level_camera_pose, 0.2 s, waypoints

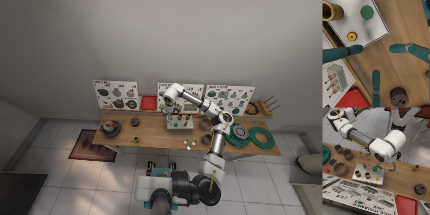R 56 829 428, 0 100 -1, -86 0 -51, 53, tips 0 -33 199, 29 17 199, -29 16 199. Base. Camera 1076, 0 84 54, 100 0 0
R514707357500600499414500449053t500500500i500500500m500500500 B500500500

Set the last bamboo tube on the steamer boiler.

R491711347499600500414500450054
